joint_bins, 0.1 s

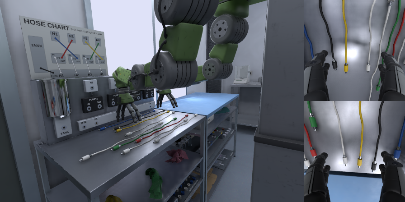R joints 21 18 49 35 124 139 105, 545 -389 912, -12 0 -99, 99 -1 -12, 126, tips 19 -74 147, 18 74 147, -18 74 147, -18 -74 147. L joints -22 19 54 26 52 -133 71, 547 -3 912, -12 0 -99, -99 1 12, 126, tips 18 74 147, 18 -74 147, -18 -74 147, -18 74 147. Torso joints 740. Base. Camera -96 548 1163, 63 -75 -18, -77 -63 -5

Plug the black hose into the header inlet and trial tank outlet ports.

128 129 127 128 129 127 129 254 128 129 128 128 127 128 128 127 128 128 129 128 128 129 127 128 128 129 127 255 128 127 128 128 128 128 128 129 128 128 127 128 128 128 128 128
